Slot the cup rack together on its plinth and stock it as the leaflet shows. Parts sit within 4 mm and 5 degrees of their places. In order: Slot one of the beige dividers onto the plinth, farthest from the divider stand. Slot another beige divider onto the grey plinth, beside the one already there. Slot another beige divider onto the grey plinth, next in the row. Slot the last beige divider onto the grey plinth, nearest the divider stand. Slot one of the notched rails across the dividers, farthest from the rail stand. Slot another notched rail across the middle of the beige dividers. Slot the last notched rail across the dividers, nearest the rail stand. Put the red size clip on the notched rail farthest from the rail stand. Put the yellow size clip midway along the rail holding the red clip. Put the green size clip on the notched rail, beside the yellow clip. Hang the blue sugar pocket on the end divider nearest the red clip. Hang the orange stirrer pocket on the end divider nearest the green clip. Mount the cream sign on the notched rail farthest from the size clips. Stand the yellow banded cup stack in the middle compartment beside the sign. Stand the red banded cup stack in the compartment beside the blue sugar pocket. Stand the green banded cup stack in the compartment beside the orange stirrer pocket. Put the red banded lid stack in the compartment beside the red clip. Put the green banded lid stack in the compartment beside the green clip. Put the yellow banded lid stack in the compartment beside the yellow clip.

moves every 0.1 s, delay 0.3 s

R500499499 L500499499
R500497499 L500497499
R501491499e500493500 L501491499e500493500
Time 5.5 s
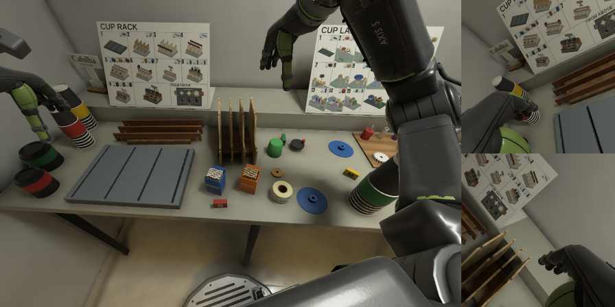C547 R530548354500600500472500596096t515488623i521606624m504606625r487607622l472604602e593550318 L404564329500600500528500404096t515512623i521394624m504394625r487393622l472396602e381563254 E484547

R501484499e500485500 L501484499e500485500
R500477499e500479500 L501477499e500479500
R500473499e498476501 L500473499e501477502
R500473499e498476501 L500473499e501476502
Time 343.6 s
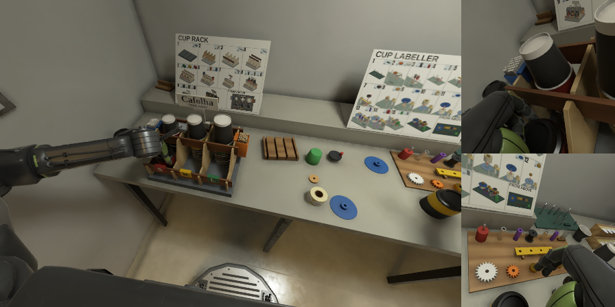C550 R682610311497599515580493560076t515502625i523592626m507592626r490540566l478539559e638556217 L443629352507599513557507418042t515492624i515416625m506455563r490457556l478458551e388569287 E508550

hold
L498500498
hold
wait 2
Lt500494500i500505500
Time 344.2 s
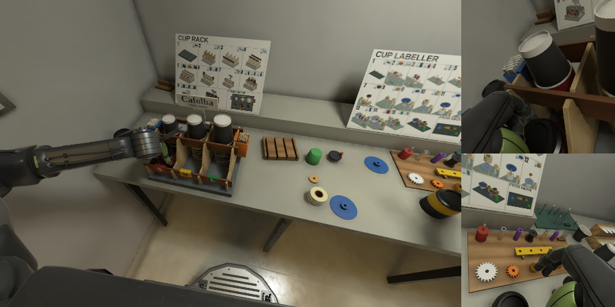C550 R682610311497599515580493560076t515502625i523592626m507592626r490540566l478539559e638556217 L443630352507599513557507418042t515492624i515416625m506455563r490457556l478458551e387569287 E508550

Lt501500500i500501500
Lt500502500i500498500
Lt500503500i500497500
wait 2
Lt500499500i500499500m500501505r500500503l500502504
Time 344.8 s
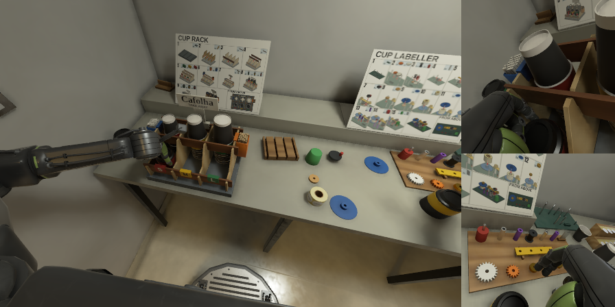C550 R682610311497599515580493560076t515502625i523592626m507592626r490540566l478539559e638556217 L442630352507599513557507418045t515494624i515414625m506455563r490457556l478458551e387569287 E508550

Lt500499500m500502507r500501504l500501503
Lm500502507r500502507l501502506
Lm500500506l500500503
Lm500499504r500499503l500500503
Lt500503500i500497500m500499503r500500502l500500502
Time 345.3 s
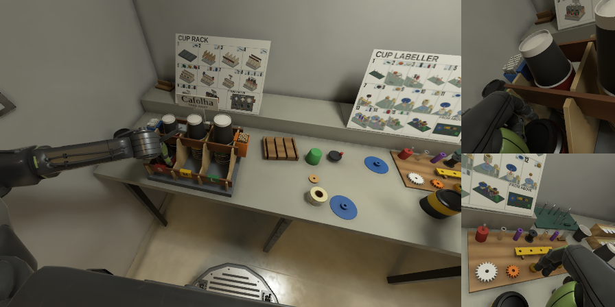C550 R682610311497599515580493560076t515502625i523592626m507592626r490540566l478539559e638556217 L442630352507599513557507418046t515495624i515412625m506456565r490458558l478459553e387569287 E508550

Lr500500502
Lm500500501
Li500499500l500500501
L499498499r500501501
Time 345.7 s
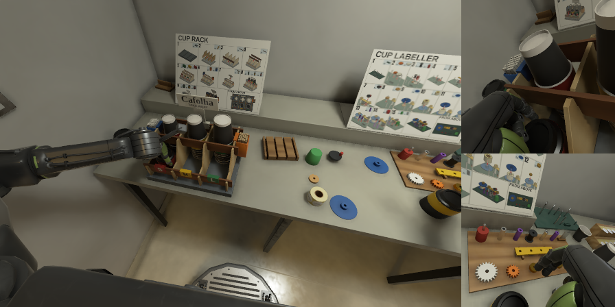C550 R682610311497599515580493560076t515502625i523592626m507592626r490540566l478539559e638556217 L442630352507599513557507418049t515497624i515409625m506457574r490459565l478460558e387569287 E508550

L499496499l500501501
L499493499l501501501
L499491499
L499488499
L499486499
L500483499
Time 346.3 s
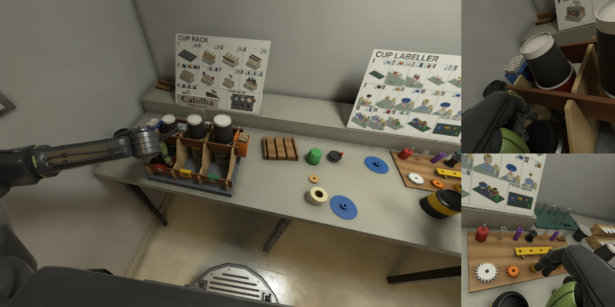C550 R682610311497599515580493560076t515502625i523592626m507592626r490540566l478539559e638556217 L442628352507599513557507418050t515498624i515409625m506457574r490460566l478461559e387569287 E508550

L500480498
L500478497
L500477497
L500478497
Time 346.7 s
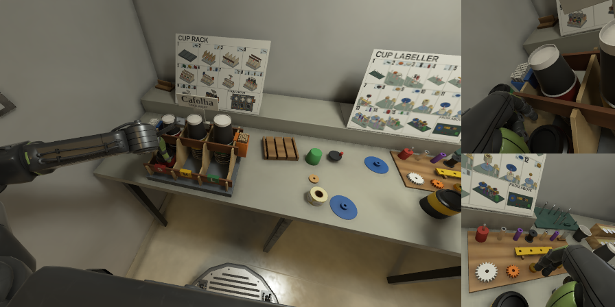C550 R682610311497599515580493560076t515502625i523592626m507592626r490540566l478539559e638556217 L443623352507599513557507418050t515498624i515409625m506457574r490460566l479461560e387567287 E508550

L500480497
L499483498
L499489499
L499494499
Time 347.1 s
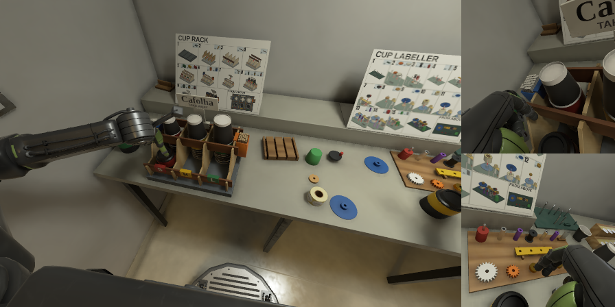C550 R682610311497599515580493560076t515502625i523592626m507592626r490540566l478539559e638556217 L443614351507599513557507418050t515498624i515409625m506457574r490460566l479461560e386564286 E508550

L499497499
hold
hold
L495498499t500506500i500494500
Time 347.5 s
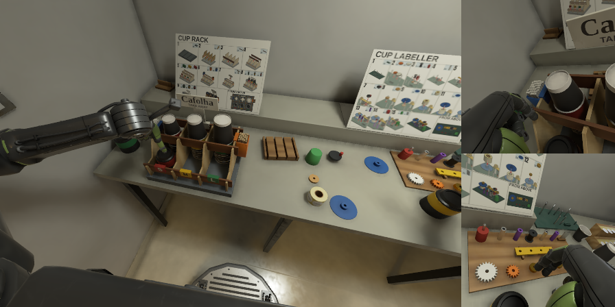C550 R682610311497599515580493560076t515502625i523592626m507592626r490540566l478539559e638556217 L443609351507599513557507418050t515498624i515409625m506457574r490460566l479461560e386563286 E508550

L491497500t500515499i500486499
L484496500500501500500e492493489
L477495501
L470493503501501500500
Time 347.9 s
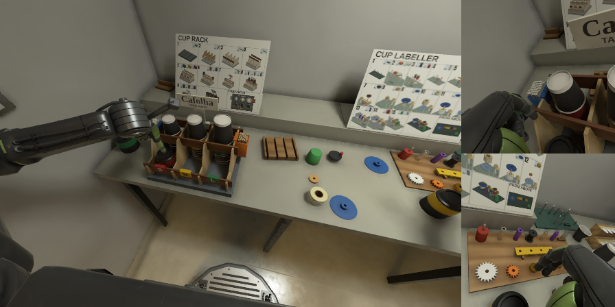C550 R682610311497599515580493560076t515502625i523592626m507592626r490540566l478539559e638556217 L442608351507599513557507418056t515501624i515405625m506457574r490460566l479461560e386562286 E508550

L464492505501502499500i500499500
L458494510
L455495515500501500500
L455499520500501500500
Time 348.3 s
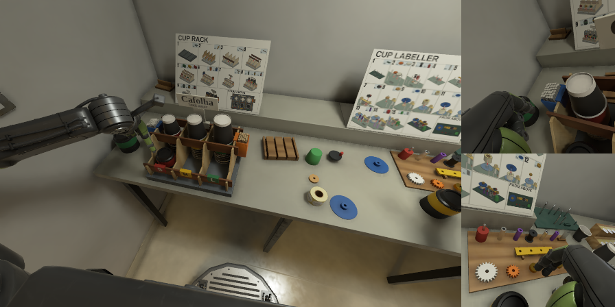C550 R682610311497599515580493560076t515502625i523592626m507592626r490540566l478539559e638556217 L434606352507599513556507417072t515513623i515395624m506457574r490460566l479461560e381560279 E508550

L457503523
L458504524
L458504525
L461504524
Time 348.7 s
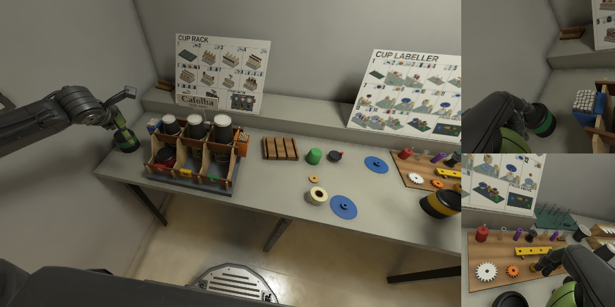C550 R682610311497599515580493560076t515502625i523592626m507592626r490540566l478539559e638556217 L414605359508599513554507416072t515513623i515394624m506457574r490460566l479461560e377558270 E508550

L466505523
L475509520e505500510
Re500499500 L483514518
L489519517e506504513
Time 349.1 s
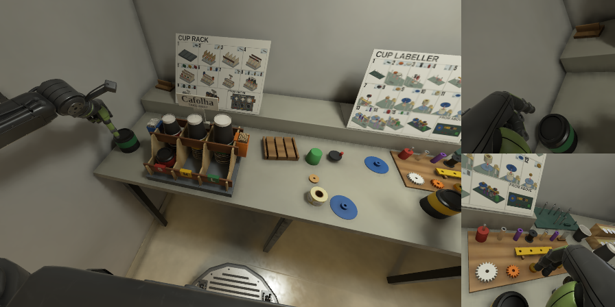C550 R682610311497599515580493560076t515502625i523592626m507592626r490540566l478539559e638556217 L397607370508599513554506416072t515513623i515394624m506457574r490460566l479461560e377558270 E508550

L492522515
L493516514
L495518511
L496514508
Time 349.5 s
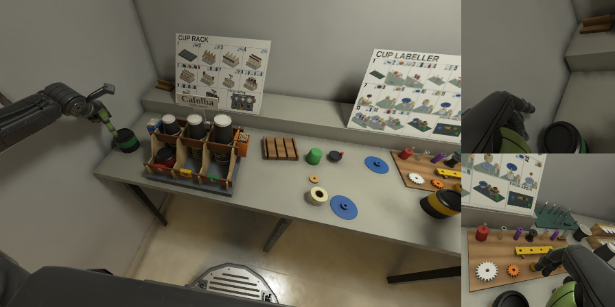C550 R682610311497599515580493560076t515502625i523592626m507592626r490540566l478539559e638556217 L390614378508599513554506416072t515513623i515394624m506457574r490460566l479461560e379560275 E508550

L498508505
hold
L500500499
hold
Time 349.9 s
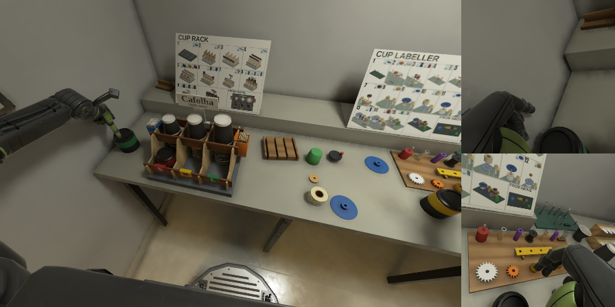C550 R682610311497599515580493560076t515502625i523592626m507592626r490540566l478539559e638556217 L388621382508599513554507416072t515513623i515394624m506457574r490460566l479461560e382562280 E508550

hold
L500501500
L500505500
L501509499
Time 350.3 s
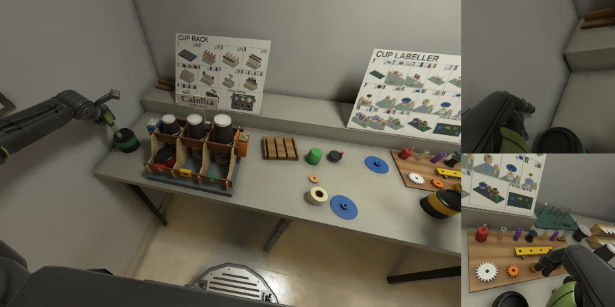C550 R682610311497599515580493560076t515502625i523592626m507592626r490540566l478539559e638556217 L388621383508599513554507416072t515513623i515394624m506457574r490460566l479461560e382562281 E508550

L501512499
L501513499501500500500
L500513499
L500512500
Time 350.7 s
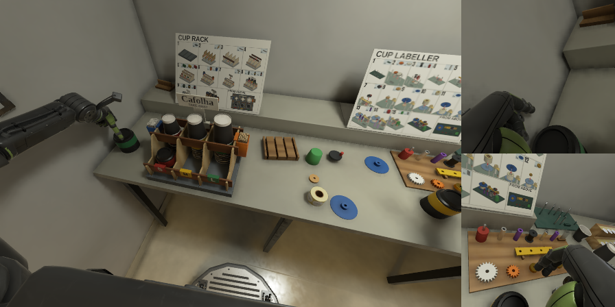C550 R682610311497599515580493560076t515502625i523592626m507592626r490540566l478539559e638556217 L388624383508599513554507416072t515513623i515394624m506457574r490460566l479461560e383563281 E508550

L500512500
L500512499
L499511499
L499509499
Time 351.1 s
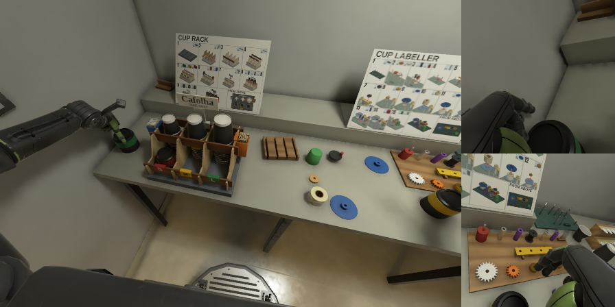C550 R682610311497599515580493560076t515502625i523592626m507592626r490540566l478539559e638556217 L388630383508599514554507416072t515513623i515394624m506457574r490460566l479461560e384565282 E508550

L500506500
L500503500
L500501499
hold
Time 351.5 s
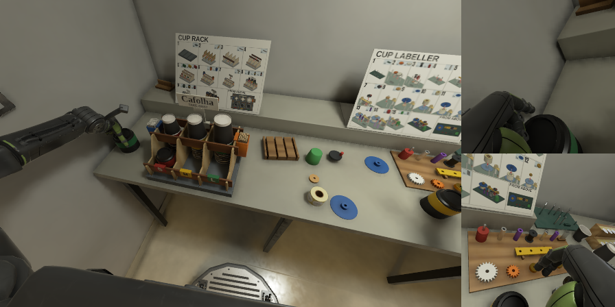C550 R682610311497599515580493560076t515502625i523592626m507592626r490540566l478539559e638556217 L388635383508599514554507416072t515513623i515394624m506457574r490460566l479461560e384567283 E508550

hold
Lt500490502i500505502
hold
Lt500492501
Lt500496500i500506501
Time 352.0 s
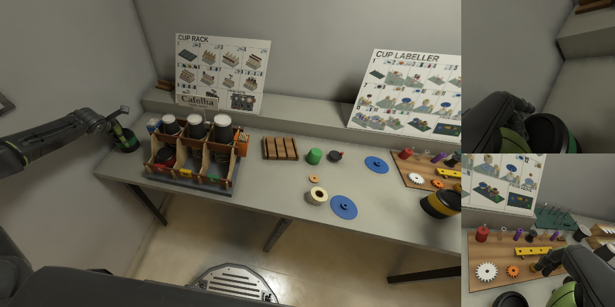C550 R682610311497599515580493560076t515502625i523592626m507592626r490540566l478539559e638556217 L388636383508599514554508416072t515512623i515394624m506457574r490460566l479461560e385568283 E508550

Lt500497499i500505500
Lt500496500i500504500
Lt500495500i500503500
Lt500498500i500501500
Lt500494501i500506501m500500499r500500499l500500499
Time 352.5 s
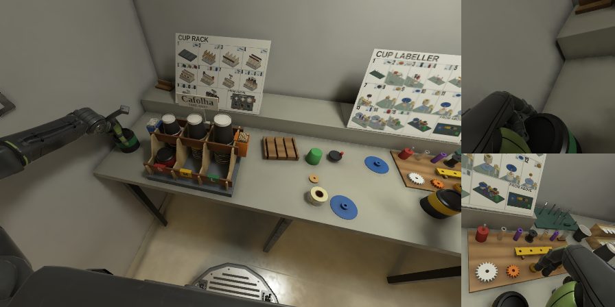C550 R682610311497599515580493560076t515502625i523592626m507592626r490540566l478539559e638556217 L388636383508599514554507416056t515501624i515403626m506457574r490460566l479461560e385568283 E508550

Lt500490501i500511502m500500497r500500497l500500497
Lt500487501i500513502
Lm500500497r500500497l501500497
Lm500500497r500500497l501499497
Lm500500497r500500497
